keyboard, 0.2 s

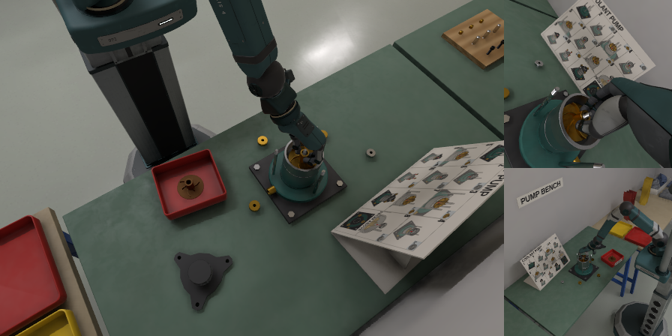R 131 694 390, 0 100 0, 82 0 -57, 14, tips 15 32 124, 22 62 125, 4 59 124. Base. Camera 837, 0 89 45, 100 0 0

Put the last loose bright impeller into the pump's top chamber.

> x14 thumb -2 -16 5 index 2 14 4 middle 0 4 1
